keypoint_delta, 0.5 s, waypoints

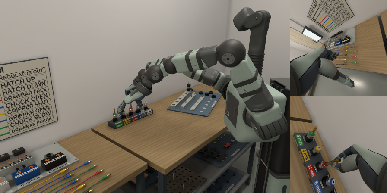R -111 577 1502, 1 100 0, -91 1 41, 1, tips 14 30 104, 14 49 105, 6 38 53, -9 36 47. L -64 423 926, 0 100 0, 100 0 0, 81, tips 13 10 103, 18 -89 104, 3 -89 105, -11 -90 102. Base. Camera 1579, -1 35 94, 100 3 0

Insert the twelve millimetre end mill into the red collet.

R501521499496500502504500498t500509497i502491497m500500500r500500500 L500501500499499500499499500 B500500500
